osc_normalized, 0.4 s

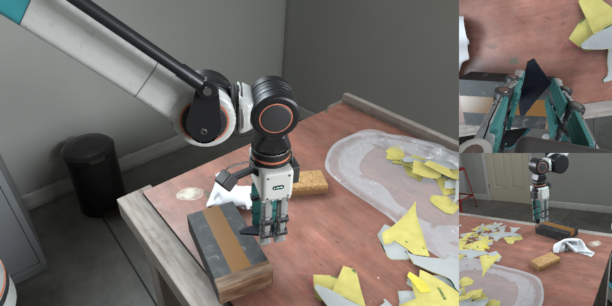R 730 135 116, 1 0 -100, 37 -93 0, 39. Camera 745 -342 629, -14 80 -59, 99 16 -2

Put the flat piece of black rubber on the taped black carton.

[-0.295, -0.241, -0.176, 0.000, 0.000, 0.000, 0.53]
